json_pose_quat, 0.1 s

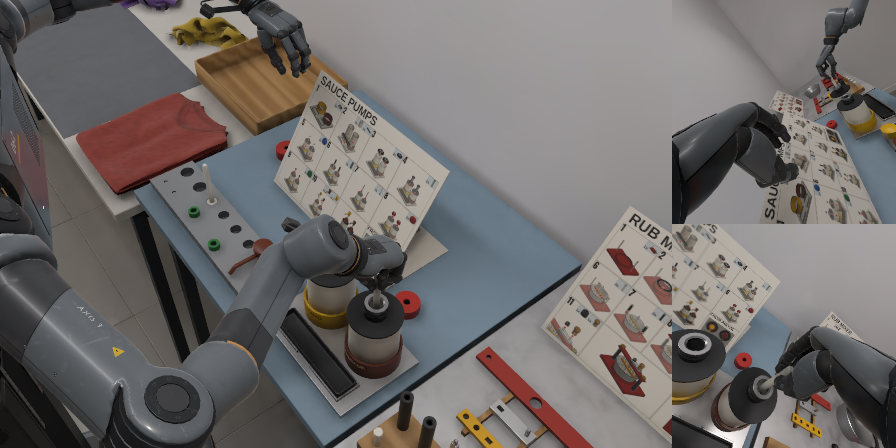R 584 -185 1104, 8 0 -100, 96 26 8, 0, tips 17 39 123, 25 58 124, 6 51 123, -14 43 56. L 595 315 1204, 18 -32 -93, -46 81 -37, 34, tips 16 -21 124, 26 -72 125, 6 -72 125, -13 -40 66. Base. Camera 295 -784 1967, 23 63 -74, 94 -35 0
{"right": {"position": [0.584, -0.185, 1.104], "rotation": [0.032, 0.609, 0.792, 0.027], "gripper": 0.000, "thumb": [0.017, 0.039, 0.123], "index": [0.025, 0.058, 0.124], "middle": [0.006, 0.051, 0.123], "ring": [-0.014, 0.043, 0.056]}, "left": {"position": [0.595, 0.315, 1.204], "rotation": [0.049, -0.251, 0.949, -0.182], "gripper": 0.034, "thumb": [0.016, -0.021, 0.124], "index": [0.026, -0.072, 0.125], "middle": [0.006, -0.072, 0.125], "ring": [-0.013, -0.040, 0.066]}, "base": [0.000, 0.000, 0.000]}

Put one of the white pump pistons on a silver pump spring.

{"right": {"position": [0.583, -0.186, 1.099], "thumb": [0.020, 0.053, 0.118], "index": [0.024, 0.045, 0.119], "ring": [-0.013, 0.043, 0.056]}, "left": {"thumb": [0.017, -0.021, 0.124]}}
